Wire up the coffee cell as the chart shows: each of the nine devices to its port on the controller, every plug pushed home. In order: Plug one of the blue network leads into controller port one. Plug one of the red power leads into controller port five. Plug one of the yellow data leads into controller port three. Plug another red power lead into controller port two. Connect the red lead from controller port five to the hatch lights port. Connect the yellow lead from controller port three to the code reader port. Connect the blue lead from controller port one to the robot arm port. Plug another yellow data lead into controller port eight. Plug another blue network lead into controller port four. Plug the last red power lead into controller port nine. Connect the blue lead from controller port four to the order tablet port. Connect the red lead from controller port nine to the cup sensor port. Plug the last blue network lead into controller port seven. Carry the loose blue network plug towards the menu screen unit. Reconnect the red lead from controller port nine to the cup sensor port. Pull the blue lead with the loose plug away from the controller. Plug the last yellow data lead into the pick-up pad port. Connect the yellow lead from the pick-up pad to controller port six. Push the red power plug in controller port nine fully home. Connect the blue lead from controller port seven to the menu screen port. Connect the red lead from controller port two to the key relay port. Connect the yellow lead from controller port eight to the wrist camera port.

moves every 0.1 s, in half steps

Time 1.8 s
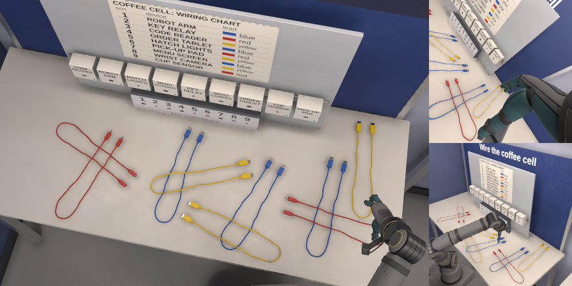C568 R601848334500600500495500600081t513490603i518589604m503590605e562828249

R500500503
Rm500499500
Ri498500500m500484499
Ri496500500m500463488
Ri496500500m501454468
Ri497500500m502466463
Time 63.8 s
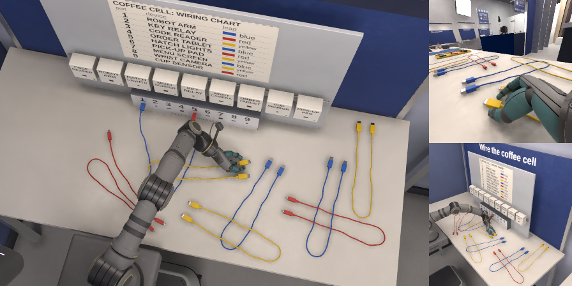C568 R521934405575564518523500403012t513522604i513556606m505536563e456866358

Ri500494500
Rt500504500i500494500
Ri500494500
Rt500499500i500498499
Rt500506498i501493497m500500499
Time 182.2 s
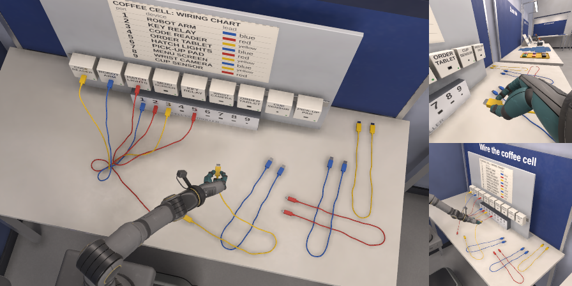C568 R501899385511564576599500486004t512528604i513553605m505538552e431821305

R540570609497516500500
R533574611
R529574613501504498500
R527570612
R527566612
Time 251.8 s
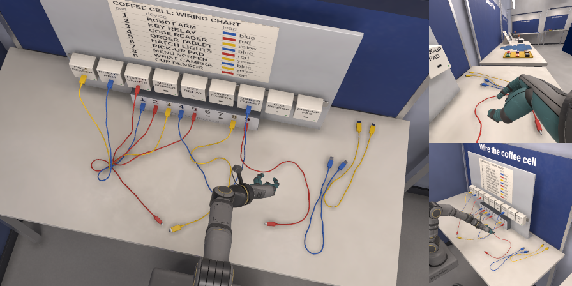C568 R540900380524567571593504465016t512519605i513559605m506537562e497821293

R518508483501470498500
R525514474501454498500
R528516471501444498500
R526518470500446500500
R522520471500452500500
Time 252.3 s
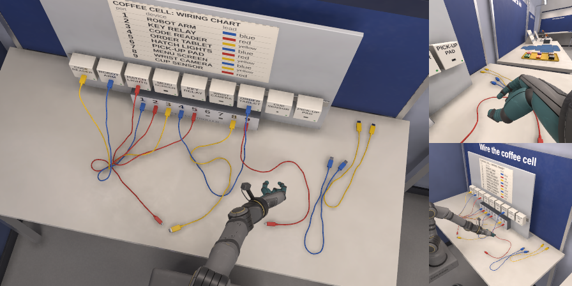C568 R545902375500565576600503498016t512519605i513559605m506537562e494820287

R518518473498458499500
R518516476498460499500
R520514477498460499500
R519516479500458500500
R520516477500454500500
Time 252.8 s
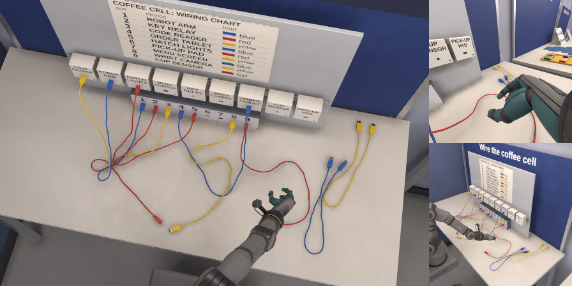C568 R548906370479566572596502527016t512519605i513559605m506537562e498820286

R523518477500446500500
R526520472500438500500
R527524468500434500500
R530526465502432501500
R530526465502430501500
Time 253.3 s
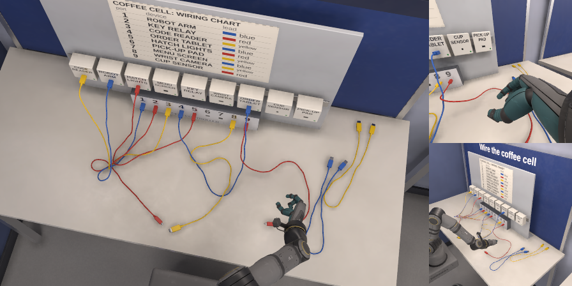C568 R553910363449565557575501566016t512519605i513559605m506537562e512824287

R528526466500430500500
R528526466500430500500
R529526469500432500500
R529526469500432500500
R525528471502434501500
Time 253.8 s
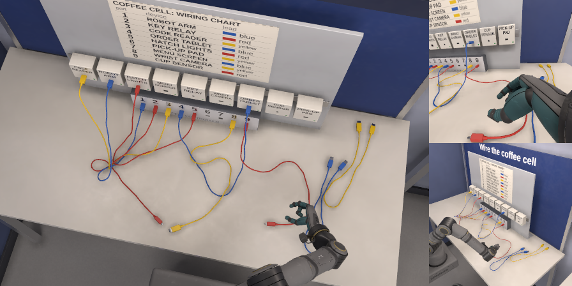C568 R559915355428565525533500594016t512519605i513559605m506537562e531835291

R518540473502440501500e567574518
R510550477502448501500e557572518
R500550487500466500500e540554513
R494542495
R493526500
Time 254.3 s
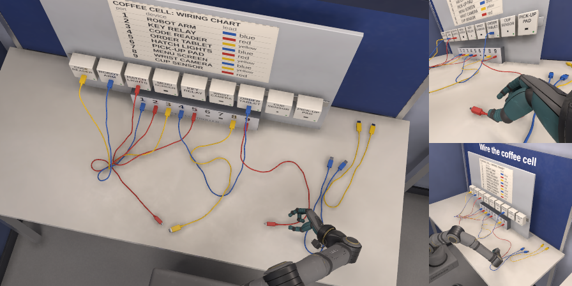C568 R560925351423564504505500600016t512519605i513559605m506537562e542848294

hold
hold
R499500502500500500500
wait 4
R480502500500502500500
R460508500500506500500
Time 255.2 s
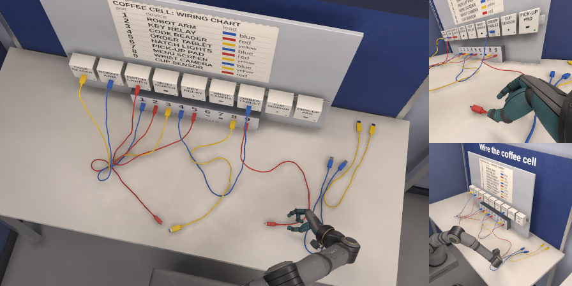C568 R559926351424564504505500600016t512519605i513559605m506537562e542848294

R443516499500508500500
R439524501500508500500
R449532501
R464536500500504500500
R482532501
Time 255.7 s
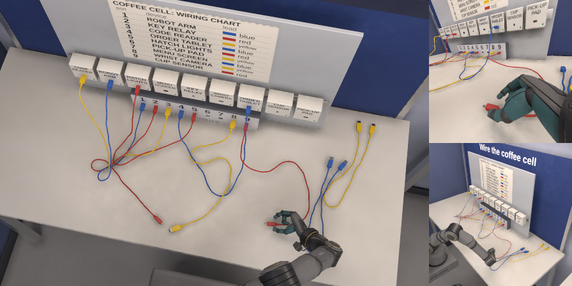C568 R548931351424564508510500600016t512519605i513559605m506537562e539845294

R492524501
hold
hold
R500502500
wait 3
Rt500506500i500495500
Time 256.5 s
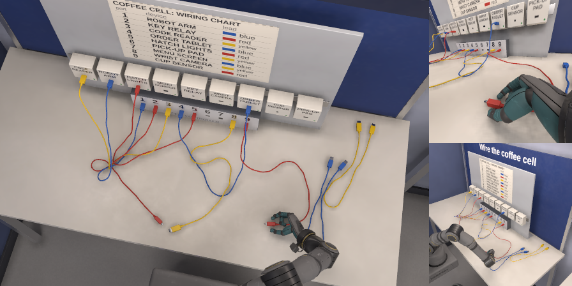C568 R547934351424564508510500599016t513520605i513559605m506537562e540846294

hold
Rt500506500i500495500
Rt499506500i500495500
Rt500505500i501495500
Rt500506500i501495500
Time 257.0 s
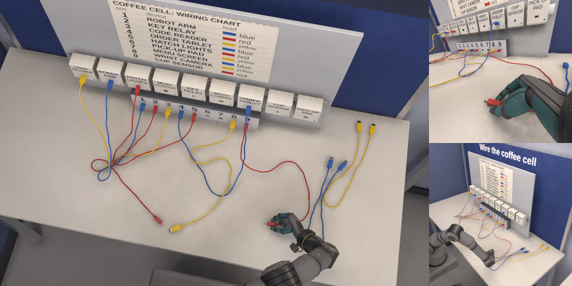C568 R547934351424564508510500599004t513528605i513552605m506537562e540846294

Rt500506499i501495500
Rt500504499i500497499
Rt500508497i501492497m500500498
Rt500510496i501490496m500500497
Rt500506498i501494498
Rt500505498i501496498m500500497
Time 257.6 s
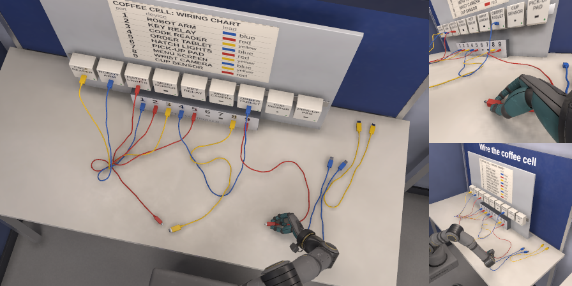C568 R547934351424564508510500599001t513530605i513550605m506537559e540846294

hold
Rm500500497
hold
hold
R509470502499502502500
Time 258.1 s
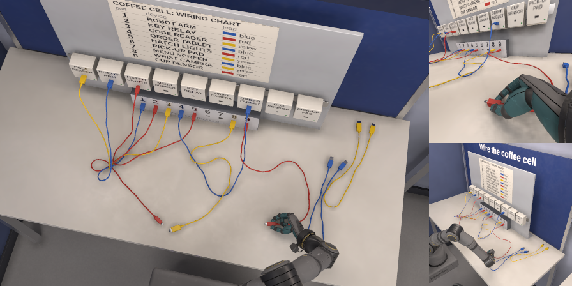C568 R547934351424564508510500599002t513530604i513550605m506537556e540846294

R516442505499506502500
R518422519499518502500e465456483
R514420534500530500500
R507434546500540500500
R499450550500544500500
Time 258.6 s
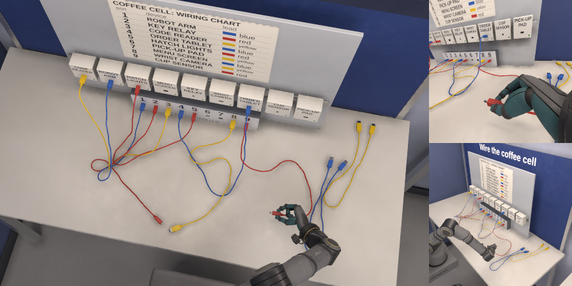C568 R550919357426564521528500596002t513530604i513550605m506537556e533837292

R494462554500546500500
R493466552500548500500
R493468552500548500500
R493470552500548500500t501506499i500494499
R493470552500546500500t501505499i500495499
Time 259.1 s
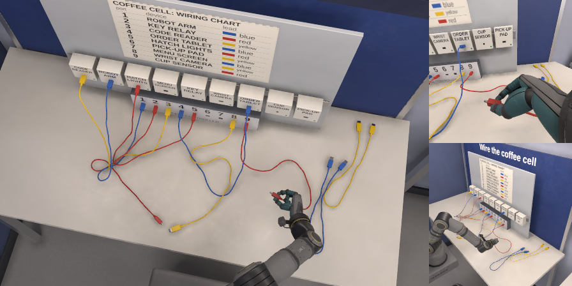C568 R548912369438564545559500581002t513530604i513551605m506537556e522829291

R491470554500546500500
R491470554500546500500
R491470554500546500500i501494498
R491470554500546500500t501507498i501493498m500500499
R491470554500548500500t501508497i501492497m500500498
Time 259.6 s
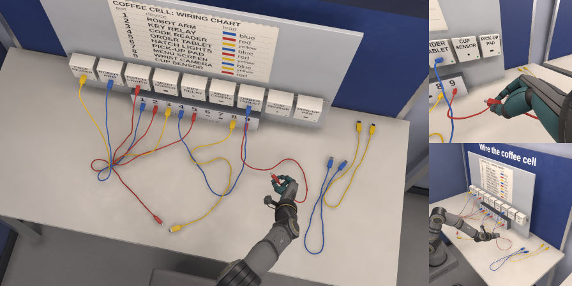C568 R547906381457564563583500556001t513530605i513550605m506537555e512825291

R491470554500548500500t501509497i501491497
R491470554500546500500t501510497i501490497m500501498
R491470551500544500500t502511496i502489496
R489472550500542500500t501511496
R492474547500540500500
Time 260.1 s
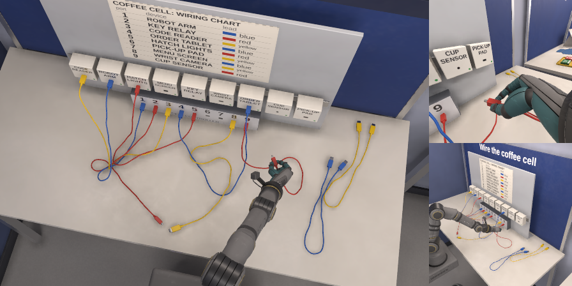C568 R546900393479564574596500527001t514530604i513550605m506538553e503823295

R492474547500540500500
R495474546500540500500
R494472551501542498500
R495470556501542498500
R496470568500544500500
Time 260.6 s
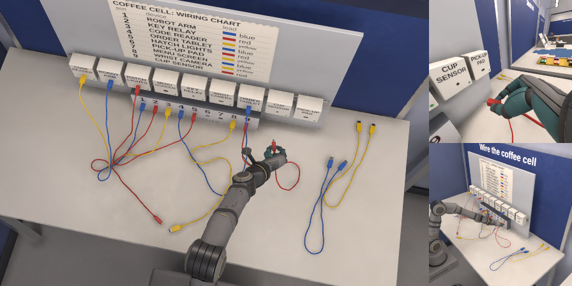C568 R545894404502563577600500498001t514530604i513550605m506538553e492825304

R497472579499542502500
R501478581499534502500
R506486578499522502500
R510490563
R510492546
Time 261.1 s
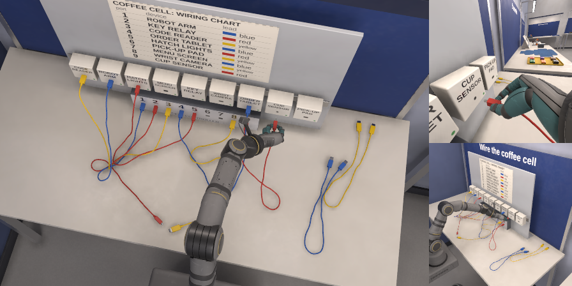C568 R546890420516564575598500479001t514530604i513550605m506538553e491833318

R508494526
Rt501509497i501491497
R502498504t500506499i500495499
Rt500505499i500496499m500499501
Rm500499502
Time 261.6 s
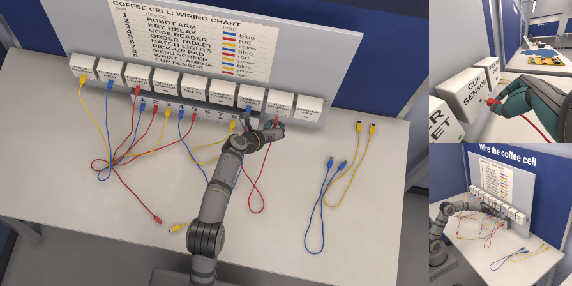C568 R547889422516564575598500479002t513530605i513550605m506538553e492835320

Ri501495498
hold
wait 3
R501500498
hold
hold
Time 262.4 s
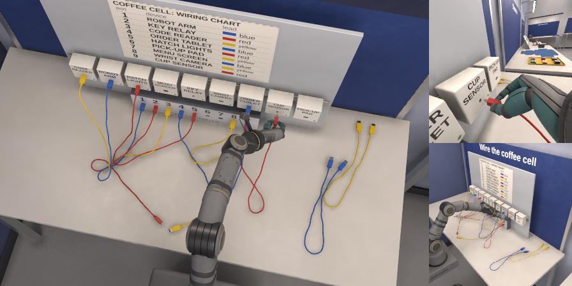C568 R547889422516564575598500479002t513530605i513550605m506537555e492835320

R501498498
hold
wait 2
R500498503493502502500
R502498504486502502500
R501498506485500503500
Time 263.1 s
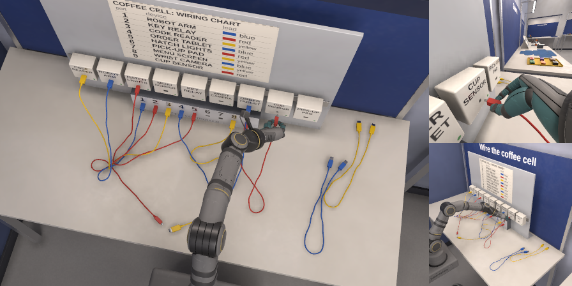C568 R547889422516567572598500478002t513530605i513550605m506537555e493835320

R499498504486500505500
hold
hold
hold
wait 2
R503500502498500499500
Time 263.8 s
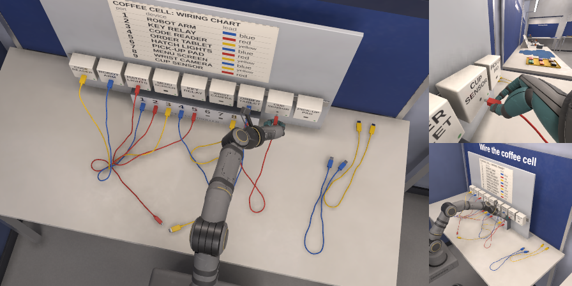C568 R546889422515571569598501478002t513530605i513550605m506537555e494836321

R504502505497500500500
R504502508
R503502510
R504500511
R503500512
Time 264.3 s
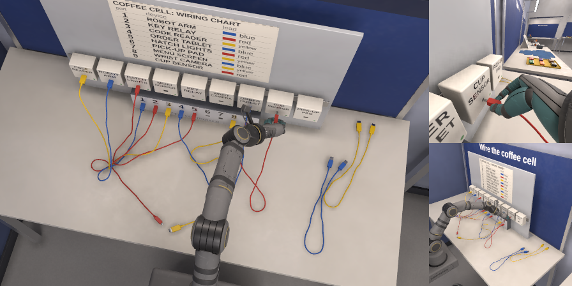C568 R547889424515572568598501478002t513530605i513550605m506537555e495837323

R503500512500504500500
R501500511
R501500508500504500500
Rt502506498i501494498
Rt502507498i501492498
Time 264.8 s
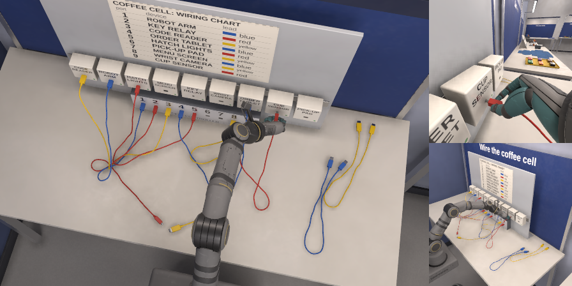C568 R547889426516572567597501476001t512530604i513550605m506537555e495839325

R502500504t502508497i501491497m500500499
Rt503510497i502490497
Rt503511496i502489496m500501498
Rt503512496i502488496
hold
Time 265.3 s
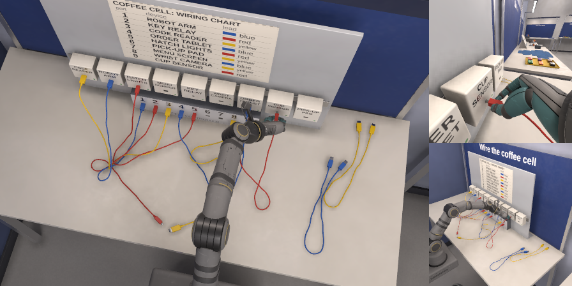C568 R547889426516572567597501476001t512531604i513550605m506538553e496839325

R499500504500504500500t504519492i503481492
R496502505500510500500t505526488i505474487
R494502508500512500500i503473486
R494504511i501473485
R497502513t507525488i504473486
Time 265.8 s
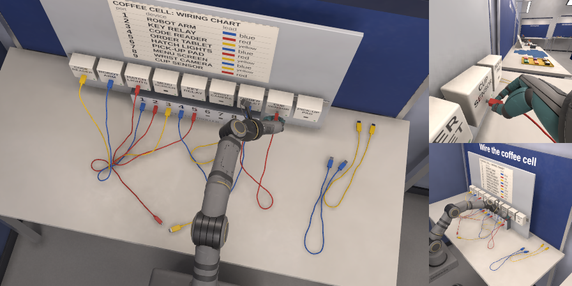C568 R547890426521572566595500470000t511532604i513550605m506538553e495841326

R502502514i505474486
R502500517
R504502518
R503502520
hold
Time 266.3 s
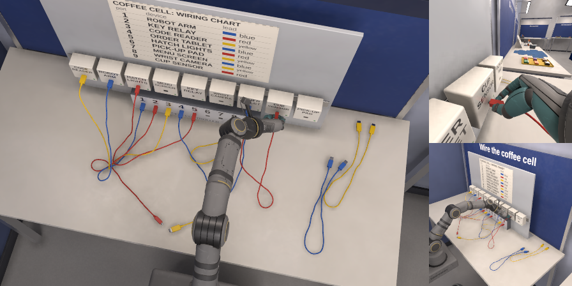C568 R547889427521572566595500470000t510532604i513550605m506538553e495843328

hold
hold
hold
R500504507t507520491i504480491
R499504504t502507498i501493498
R499504502t500499500i500501500
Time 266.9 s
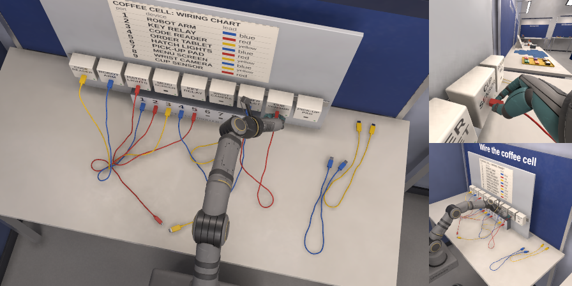C568 R547889428521572566595500470000t511532604i513551605m506538553e496843328

R498502499t500498500
R499502492t500498500i500501500
R499500482t500497500i500501500e487482487
R500500474t500493500i500505500m500500501
R499498472t501491501i500507500m500501503
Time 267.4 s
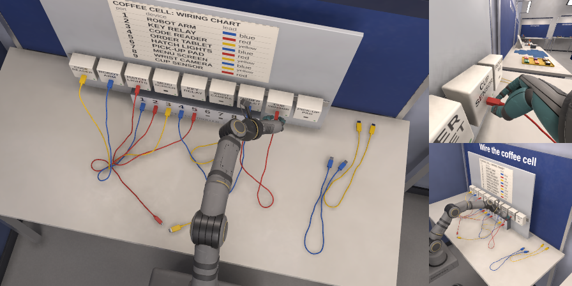C568 R547890426520572566595500470006t510527604i513554605m506538553e494841326

R500498477t502493501m500500505
R501498486i500501500m499500505
R502500491t501498500m499499504
Ri500499500m500499504
Rm500500502
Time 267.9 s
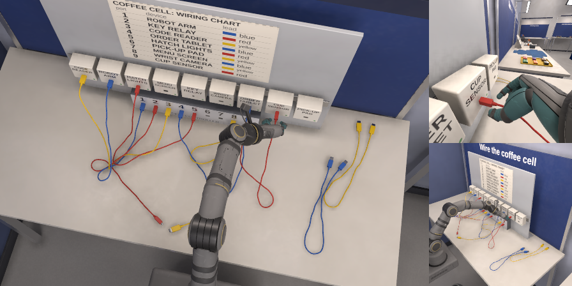C568 R547890423520572566595500470015t512520605i513559605m505537560e493838324

Rm500500502
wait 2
R497482478
R497470455m500499501
R508476420503500500500
R522498399504500498500
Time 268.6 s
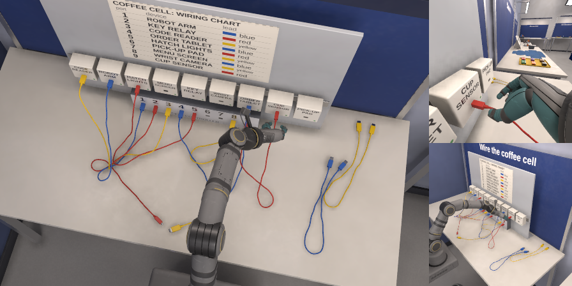C568 R547886416521572567595500470015t512520605i513559605m505536562e492833318

R538526388
R547546390503500500500
R553558395503500500500
R552560399504500498500
R543550417503500500500
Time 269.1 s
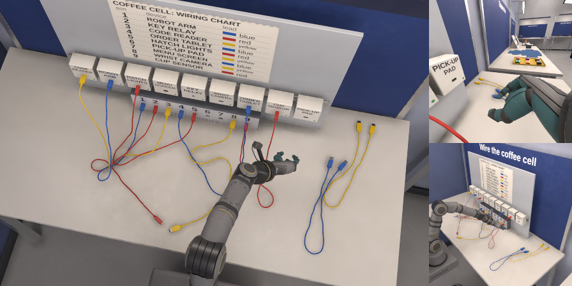C568 R557895394522569569596500470015t512520605i513559605m505536562e493825306

R530538438
R518522466
R509512485
hold
hold
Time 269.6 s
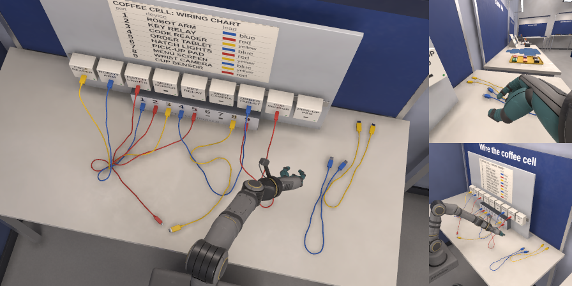C568 R561900386521568570596500471015t512520605i513559605m505536562e493824304

hold
B501499500
B508495500
B520487501
B529480501
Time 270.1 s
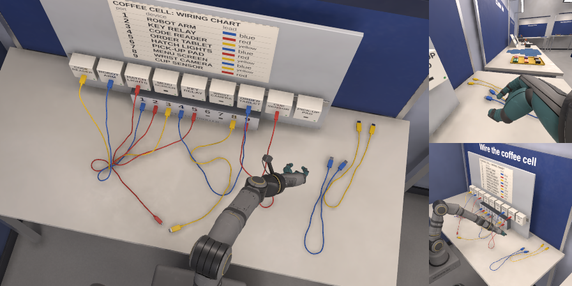C568 R565899390521568570596500471015t512520605i513559605m505536562e496824307

B529480501
B521486500
R495496496
hold
hold
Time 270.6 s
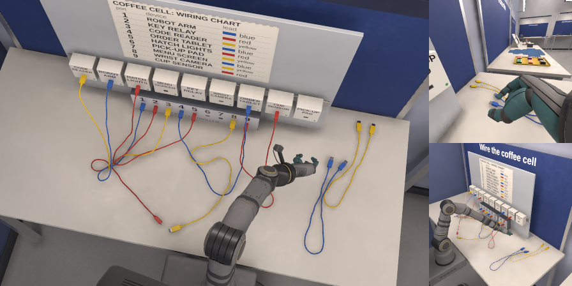C568 R571900396521569570596500471015t512520605i513559605m505536562e504824314

hold
hold
R518514493
R537530485503500500500
R561552476504500498500
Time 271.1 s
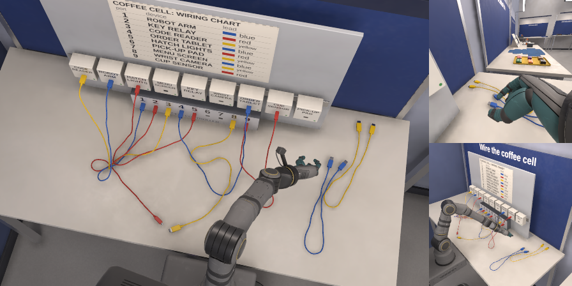C568 R575903395522568570596500471015t512520605i513559605m505536562e505825315

R575566472506500499500
R580576471506500499500
R579580473506500499500
R566580483506500499500
R550574491
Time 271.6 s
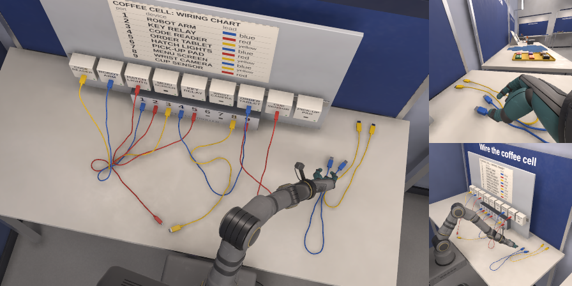C568 R591919390522565573596500470015t512520605i513559605m505536562e514832325

R530558500
R516542505501500498500
R506522505
R502510504
hold
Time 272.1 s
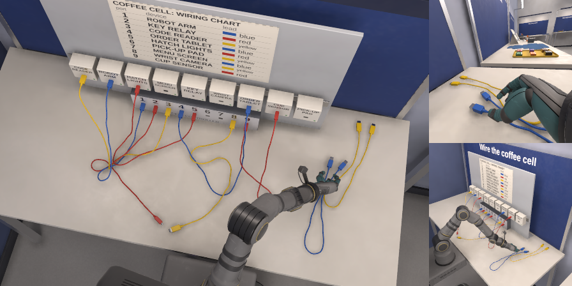C568 R594926390523564573596500470015t512520605i513559605m505536562e519837330

hold
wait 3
R507502518
R512508537500502500500
R515518552500504500500
R516526558500506500500
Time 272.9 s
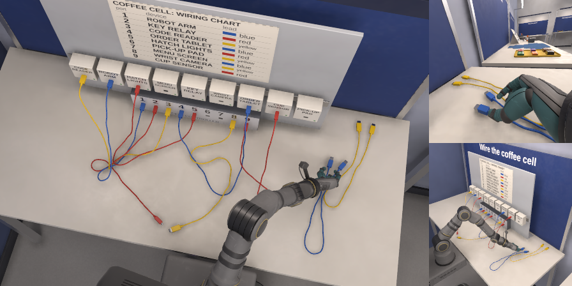C568 R595926394523564573595500470015t512520605i513559605m505536562e519841333

R512532547
R508536532
R505530516
R502524507
hold
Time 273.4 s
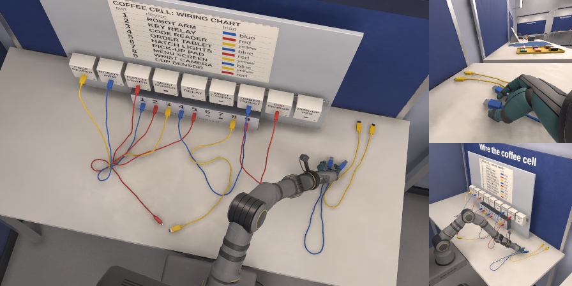C568 R597934402525564572595500468015t512520605i513559605m505536562e520848339

R500506500
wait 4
Rt500499500
R500500503
hold
hold
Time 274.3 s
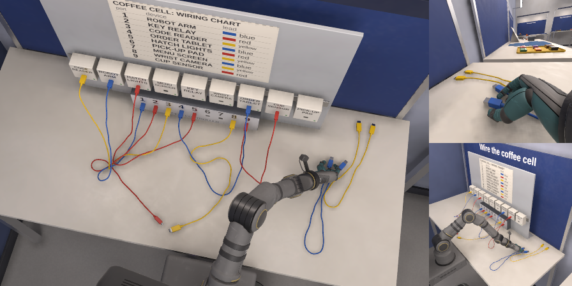C568 R597934402525564572595500468015t513520605i513559605m505536562e520849340

R500500500
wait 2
Rt500505500i500495500
hold
Rt499505500i500495500
Rt499504500i500495500
Rt499504500i500495500
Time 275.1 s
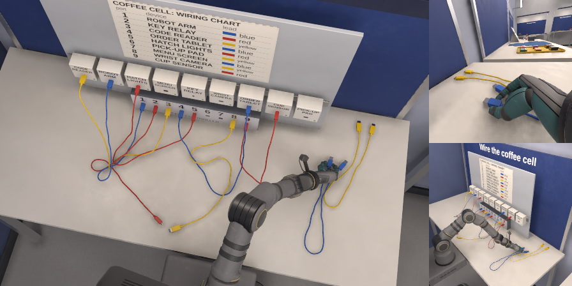C568 R597934402525564572595500468006t513525605i513552606m505536562e520849340

Rt499505500i500494500
Rt499501500i500498500
Rt500506498i501494498m500500499
Rt501511496i502489495m500500497
Ri502490496
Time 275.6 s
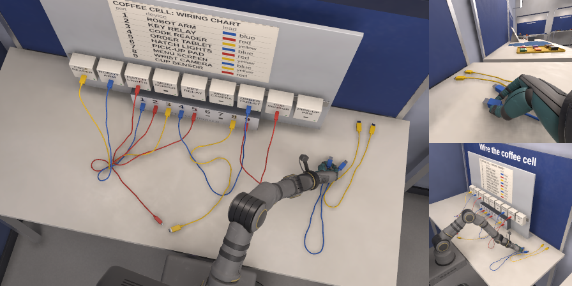C568 R597934402525564572595500468004t513527604i513549605m505536560e520849340

Rt500506498i501495498m500500497
Rm500500497
hold
Rm500500497
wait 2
R497472488
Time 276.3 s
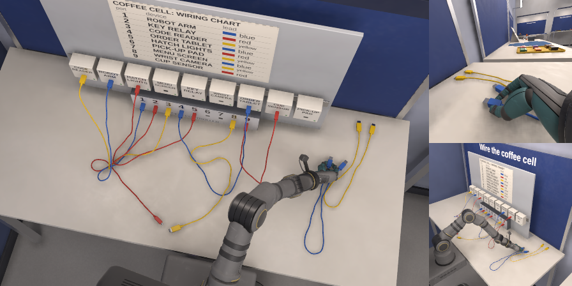C568 R597934402525564572595500468004t513527604i513550605m505537556e520849340

R494444475
R488418453
R482410431
R476414413t501507498i501493498m500501499
R468422404t501509498i501491498m500501498
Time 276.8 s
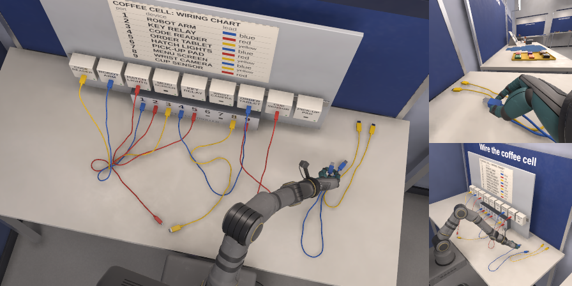C568 R593918390525564573595500468004t513527604i513550605m505537555e516835329

R443436416499500502500t501510497i501490497
R415450437500498503500t501511497i502489496
R392468470t501513496i502487495m500500499
R380482496500496500500
R372494515
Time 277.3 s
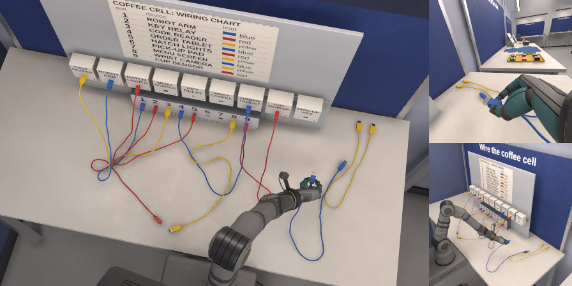C568 R574909380524564573595500469004t513527604i513549605m505538553e507823311

R371498524497494500500
R371500527
R371502530499494502500
R371502530
R371502530500494500500
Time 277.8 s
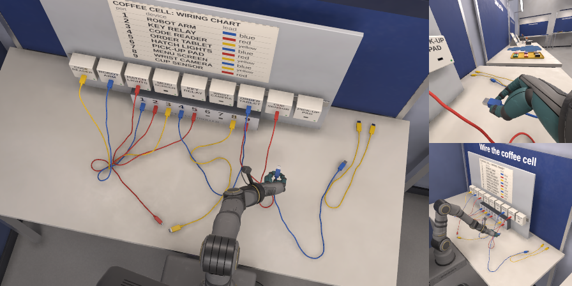C568 R546909386521564574596500472004t513527604i513549605m505537553e501822307

R371500530
R373500531500494500500
R373500531t501512496i502489496
R374500529499494502500t501508498i501493498
R373502531t501506498i501495498
